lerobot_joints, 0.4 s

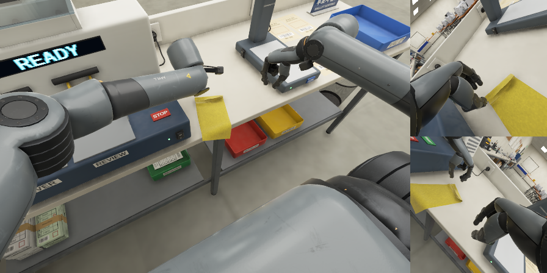R joints -26 74 22 118 79 -56 -2, 468 -467 917, -1 0 -100, 97 26 -1, 4, tips 17 32 124, 25 61 125, 6 44 75, -13 40 67. L joints 90 -2 -95 55 63 -46 62, 607 -265 868, 0 -1 -100, -86 51 0, 30, tips 17 -24 123, 26 -70 125, 6 -70 125, -13 -40 67. Torso joints 621. Head -28 56. Camera 113 -34 1364, 49 -26 -83, -47 -88 0
{"right_j1.pos": -26.3, "right_j2.pos": 74.5, "right_j3.pos": 22.3, "right_j4.pos": 117.8, "right_j5.pos": 78.7, "right_j6.pos": -56.2, "right_j7.pos": -1.7, "right_grip.pos": 4, "right_thumb_x.pos": 17.0, "right_thumb_y.pos": 31.9, "right_thumb_z.pos": 123.7, "right_index_x.pos": 24.7, "right_index_y.pos": 60.6, "right_index_z.pos": 125.1, "right_middle_x.pos": 5.6, "right_middle_y.pos": 43.8, "right_middle_z.pos": 75.0, "right_ring_x.pos": -13.1, "right_ring_y.pos": 40.2, "right_ring_z.pos": 67.2, "left_j1.pos": 90.0, "left_j2.pos": -2.1, "left_j3.pos": -94.8, "left_j4.pos": 55.1, "left_j5.pos": 63.3, "left_j6.pos": -45.8, "left_j7.pos": 62.2, "left_grip.pos": 31, "left_thumb_x.pos": 16.7, "left_thumb_y.pos": -23.7, "left_thumb_z.pos": 123.4, "left_index_x.pos": 25.6, "left_index_y.pos": -70.1, "left_index_z.pos": 124.7, "left_middle_x.pos": 5.6, "left_middle_y.pos": -70.0, "left_middle_z.pos": 124.7, "left_ring_x.pos": -13.1, "left_ring_y.pos": -39.9, "left_ring_z.pos": 66.5, "t1.pos": 621.2, "pan.pos": -28.0, "tilt.pos": 55.9}

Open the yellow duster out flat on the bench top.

{"right_j1.pos": -26.3, "right_j2.pos": 74.5, "right_j3.pos": 22.3, "right_j4.pos": 117.8, "right_j5.pos": 78.7, "right_j6.pos": -56.2, "right_j7.pos": -1.7, "right_grip.pos": 4, "right_thumb_x.pos": 16.7, "right_thumb_y.pos": 31.4, "right_thumb_z.pos": 123.5, "right_index_x.pos": 24.7, "right_index_y.pos": 61.0, "right_index_z.pos": 125.4, "right_middle_x.pos": 5.6, "right_middle_y.pos": 43.8, "right_middle_z.pos": 75.3, "right_ring_x.pos": -13.0, "right_ring_y.pos": 40.4, "right_ring_z.pos": 66.6, "left_j1.pos": 89.0, "left_j2.pos": -1.3, "left_j3.pos": -96.6, "left_j4.pos": 58.0, "left_j5.pos": 57.0, "left_j6.pos": -45.7, "left_j7.pos": 70.2, "left_grip.pos": 21, "left_thumb_x.pos": 16.7, "left_thumb_y.pos": -28.8, "left_thumb_z.pos": 123.4, "left_index_x.pos": 25.6, "left_index_y.pos": -65.1, "left_index_z.pos": 124.7, "left_middle_x.pos": 5.6, "left_middle_y.pos": -65.0, "left_middle_z.pos": 124.8, "left_ring_x.pos": -13.3, "left_ring_y.pos": -40.4, "left_ring_z.pos": 65.8, "t1.pos": 621.2, "pan.pos": -27.9, "tilt.pos": 55.9}
